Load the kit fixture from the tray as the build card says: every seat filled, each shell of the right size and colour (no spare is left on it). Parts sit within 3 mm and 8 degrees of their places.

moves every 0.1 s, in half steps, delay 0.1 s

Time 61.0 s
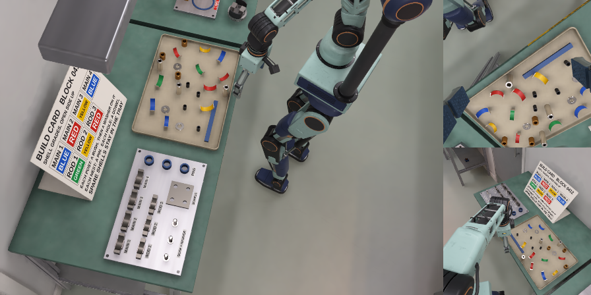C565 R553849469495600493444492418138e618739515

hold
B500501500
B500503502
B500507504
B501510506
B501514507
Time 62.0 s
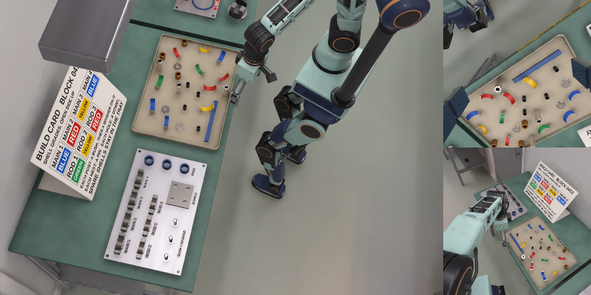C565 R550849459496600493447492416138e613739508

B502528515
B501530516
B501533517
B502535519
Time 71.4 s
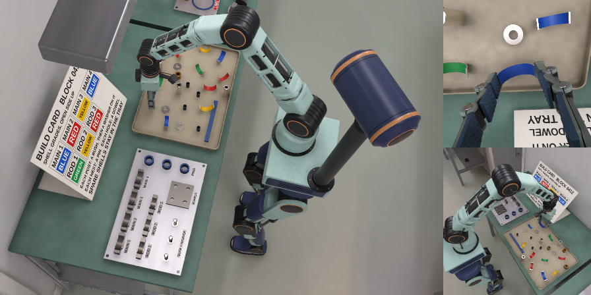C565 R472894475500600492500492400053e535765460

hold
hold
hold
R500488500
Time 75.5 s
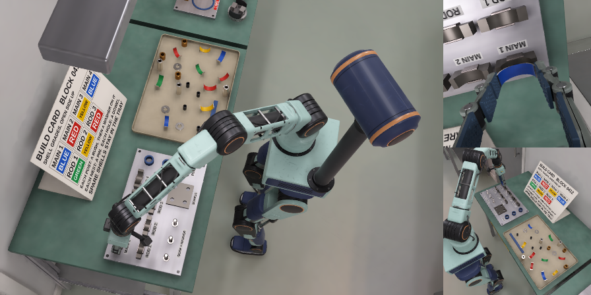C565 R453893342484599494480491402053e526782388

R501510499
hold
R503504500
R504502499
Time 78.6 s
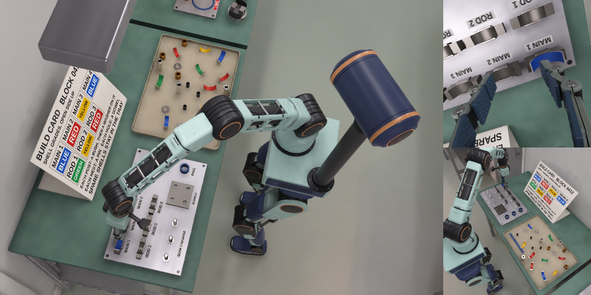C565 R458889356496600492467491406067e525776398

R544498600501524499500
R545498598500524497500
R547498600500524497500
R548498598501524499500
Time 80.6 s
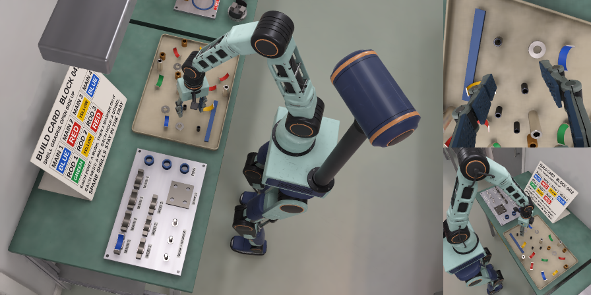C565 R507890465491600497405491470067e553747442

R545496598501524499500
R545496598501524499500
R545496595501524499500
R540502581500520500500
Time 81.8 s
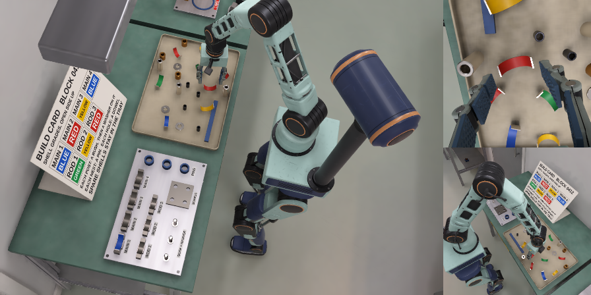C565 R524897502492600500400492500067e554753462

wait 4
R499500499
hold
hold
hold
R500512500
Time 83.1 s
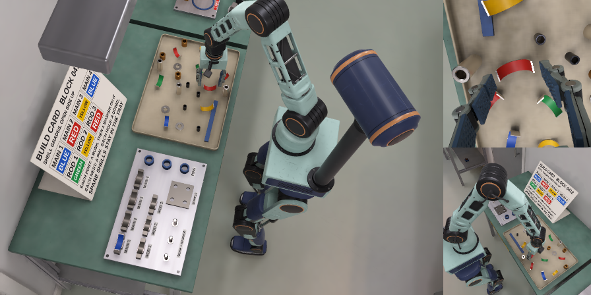C565 R524901501492600500400492500067e552755463

R500512500
R500506500
hold
hold
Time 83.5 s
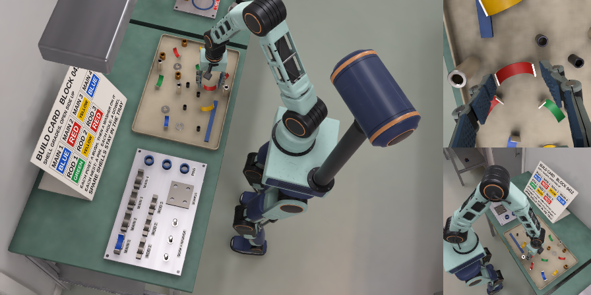C565 R524903501492600500400492500067e550756465

R500500500500500500460
R500500500500500500460
R500500500500500500460
R500500500500500500460
R500500500500500500490
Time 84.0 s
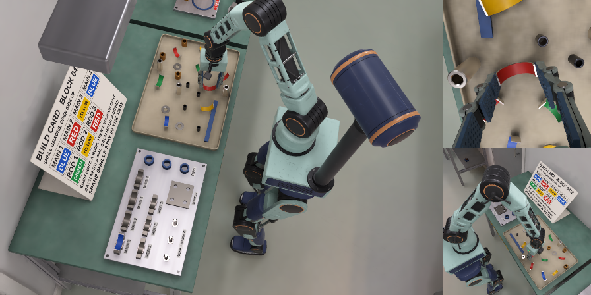C565 R524903501492600500400492500053e550756465

R500500500500500500490
R500498500500500500490
R500490500
R500480500
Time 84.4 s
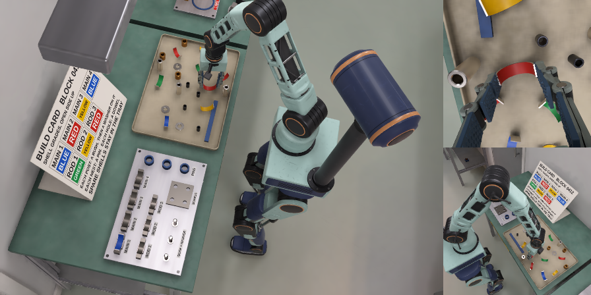C565 R524903501492600500400492500053e551756465

R500468500
R500460500
R501462499
R500470500
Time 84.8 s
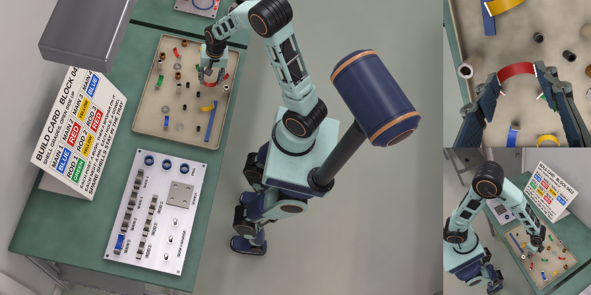C565 R524896501491600500400491500053e554753461

R501484501
hold
hold
hold
R499490499
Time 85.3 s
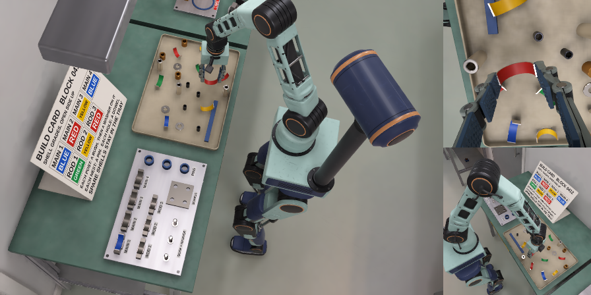C565 R524893501492600500400492500053e556751459

R497482497500498500500
R493480487500496500500
R488486473500492500500
R478492449501486501500
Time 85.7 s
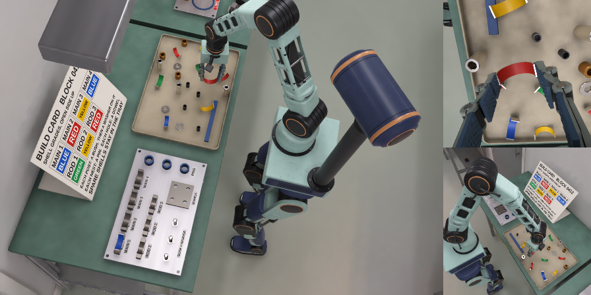C565 R523890500492600500400492499053e557749457

R467496429500480503500
R459498414500476503500
R452500407500474503500
R451500403500472503500
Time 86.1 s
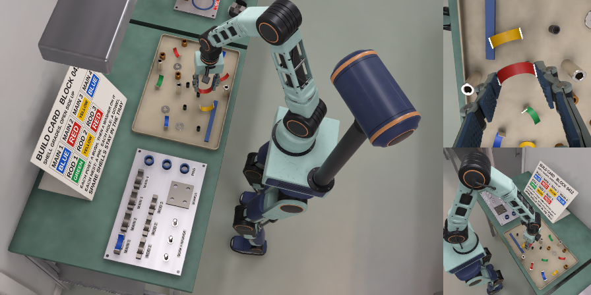C565 R517889486490600499402490485053e558747450

R451502403500472503500
R449500402500472503500
R448500400500474503500
R448500397501474504500
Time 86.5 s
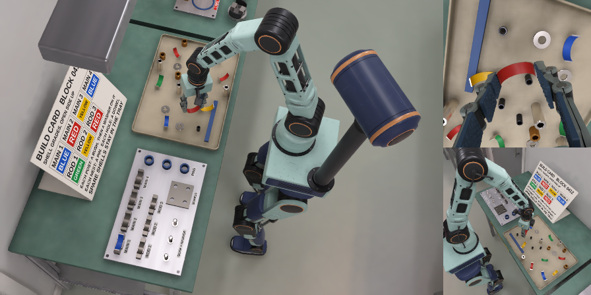C565 R506889464489599498407489465053e555746442

R449502393501472504500
R454502395500472503500
R455504399500472503500
R453504400500472503500
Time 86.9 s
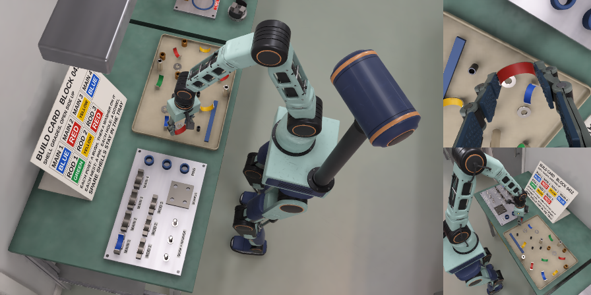C565 R496889442488599497416488446053e551747433

R452504402503472503500
R449502402503472503500
R449498402501472504500
R449494402501472504500
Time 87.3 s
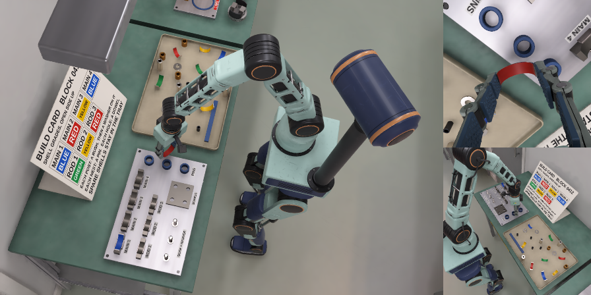C565 R485890420487599496430488430053e546750423

R449492402503474503500
R451494400503474503500
R452498399503472503500
R452500402503472503500
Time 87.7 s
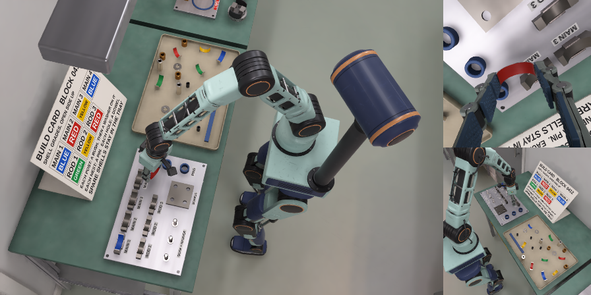C565 R474889398486599496446489417053e540755414

R448500400501472504500
R445502400501472504500e465542464
R448504406503474503500e465546464
R456504420503478503500
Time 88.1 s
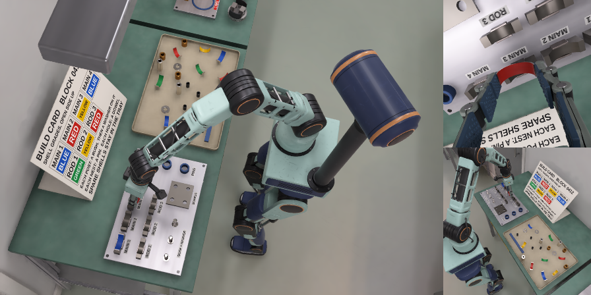C565 R463889377485599495465490407053e534763405

R466502433501480504500
R479506456500486503500
R489514477
R495520489500498500500
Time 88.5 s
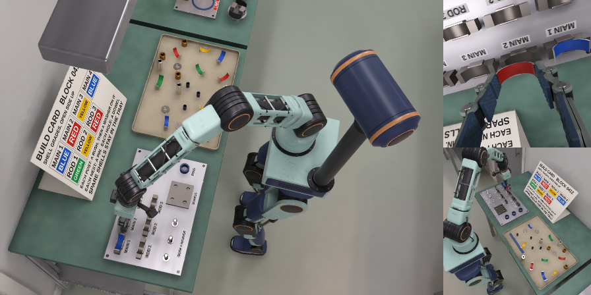C565 R456890362485599495478492403053e529771399

R499518496
R500514500
R500506503499500501500
hold
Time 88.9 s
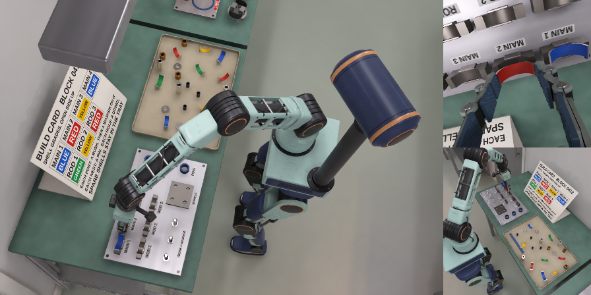C565 R455894361485599495479492403053e527773397

hold
hold
hold
R501506499501498499500
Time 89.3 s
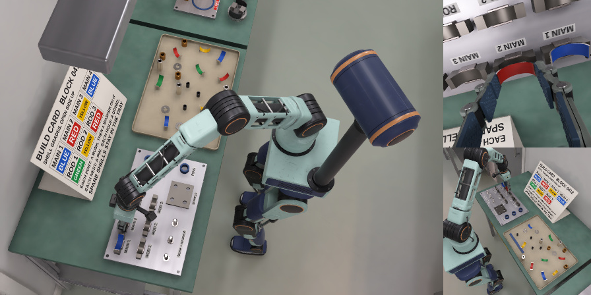C565 R455894361485599494479491403053e527773398

R503512500
R503512500
R503508500501500501500
R503504500
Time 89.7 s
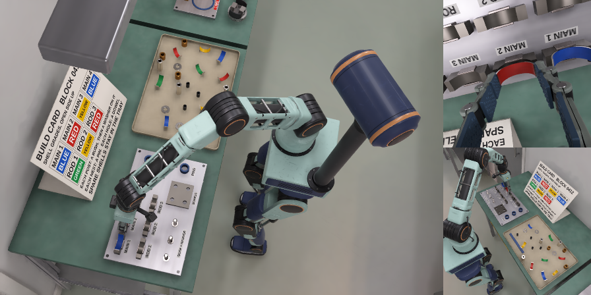C565 R456896361485599495480492402053e527774397

R504502499
R503500500499500499500
R503500500499500496500
R501502501497500489500
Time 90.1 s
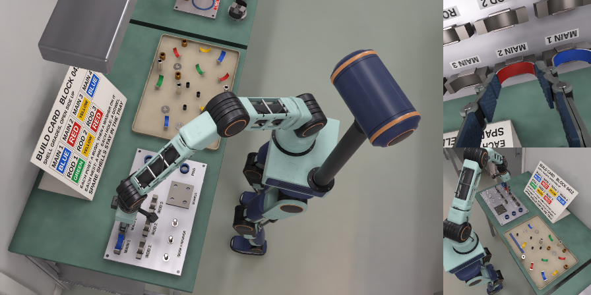C565 R456896361485599495480492402053e527774397

R499504501496500484500
R497506500497500483500
R497506500497500486500
R497504500
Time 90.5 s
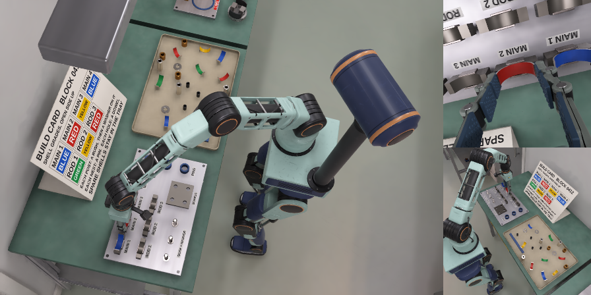C565 R456897361496600493479492402053e522779399

R499502501499500499500
hold
hold
R500502500500500500514
hold
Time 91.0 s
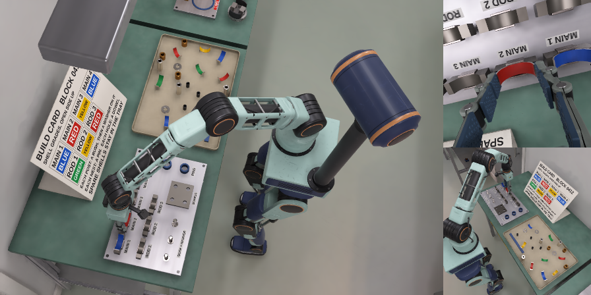C565 R455897361498600492479492403053e521781400

hold
hold
hold
hold
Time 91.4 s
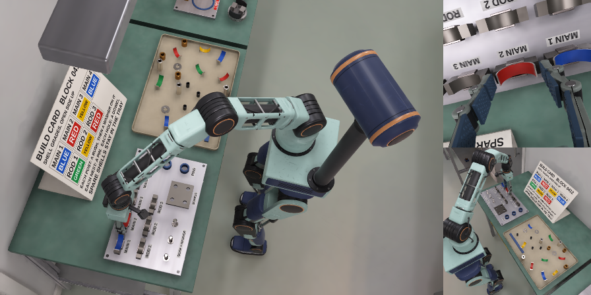C565 R455897361498600492479492403067e521781400

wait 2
R500486500
R501474501
R506466509500502500500
R510466519500506500500
